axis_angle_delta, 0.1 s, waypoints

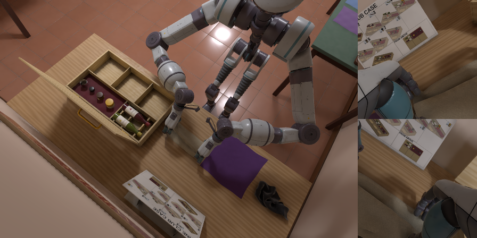R 696 -92 855, 0 0 -100, 100 -1 0, 39, tips 21 28 153, 30 87 154, 5 88 155. L 713 144 854, -1 0 -100, -100 1 1, 50, tips 22 -23 153, 30 -93 155, 6 -93 155. Base. Camera 1156 166 2197, -36 -18 -91, -59 80 8

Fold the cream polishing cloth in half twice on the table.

right position: 0.0 -0.1 -1.2; thumb: 0.0 -0.1 0.0; index: 0.0 0.0 0.1; middle: 0.0 0.0 0.0
left position: 0.0 0.0 -1.1; rotation: -0.02 1.00 -0.01 1.0; gripper: 4.9; thumb: 0.0 0.1 0.0; index: 0.0 0.0 0.0; middle: 0.0 0.1 0.0
base: 0.0 0.0 0.0
